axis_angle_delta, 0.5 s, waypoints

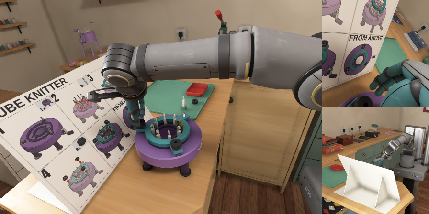R 619 -102 136, 1 1 -100, 20 -98 -1, 36, tips 13 15 104, 18 64 105, 4 63 105. Base. Camera 439 299 425, 23 -82 -52, -97 -20 -11

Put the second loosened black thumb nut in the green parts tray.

position: -0.1 0.2 -1.2; rotation: -0.06 0.03 -1.00 9.8; gripper: 3.6; thumb: 0.0 0.0 0.0; index: 0.0 0.0 0.0; middle: 0.0 0.0 0.0
base: 0.0 0.0 0.0
